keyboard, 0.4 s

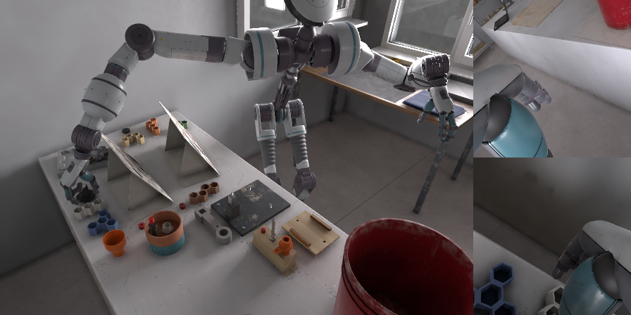R -631 894 985, 13 99 8, -77 15 -62, 38, tips 21 18 153, 22 98 155, 8 54 93. L 785 711 1157, 0 100 0, -21 0 98, 119, tips 21 14 152, 30 -130 154, 6 -130 154. Base. Camera 1028, -1 59 81, 100 2 0

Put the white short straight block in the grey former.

R> a27 f38 w30 i1 e2
